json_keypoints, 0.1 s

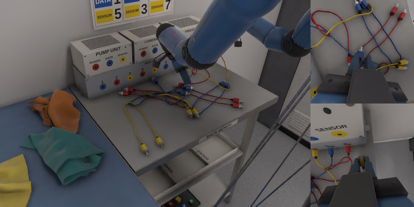R 632 -320 90, 42 2 -91, 5 -100 0, 18. L 534 -55 63, -21 -37 -90, -87 50 0, 23. Base. Camera -162 613 629, 65 -48 -59, -58 -82 2
{"right": {"points": [581.8, -321.8, 198.7, 631.4, -300.6, 89.8, 633.5, -338.6, 90.0]}, "left": {"points": [559.0, -10.5, 171.4, 514.9, -44.2, 62.9, 552.3, -65.7, 62.9]}, "base": [0.0, 0.0, 0.000]}

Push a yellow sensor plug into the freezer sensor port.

{"right": {"points": [585.1, -301.2, 235.0, 635.7, -290.9, 126.2, 636.0, -310.9, 126.3]}, "left": {"points": [559.2, -10.2, 171.4, 515.0, -44.0, 62.9, 552.5, -65.5, 62.9]}}
